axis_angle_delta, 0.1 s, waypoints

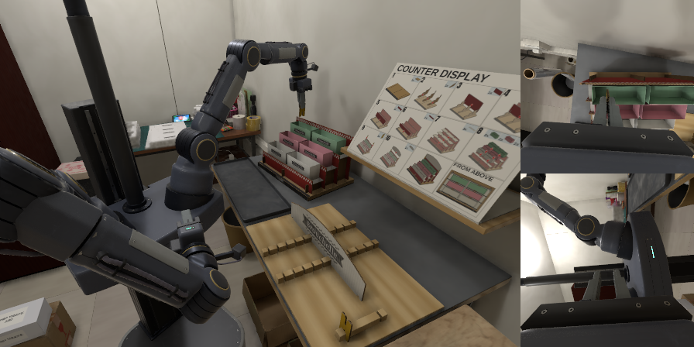R 278 2 191, -89 45 0, 0 0 -100, 22. L 89 767 281, 5 13 -99, 93 -38 0, 3. Base. Camera 759 -250 585, -60 64 -47, 74 67 -4

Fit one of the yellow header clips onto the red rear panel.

right position: 0.0 -0.1 0.0; rotation: 0.82 -0.41 0.39 0.3
left position: -3.7 3.0 0.3; rotation: 0.38 -0.10 0.92 2.8; gripper: 0.0
base: 0.0 0.0 -0.1
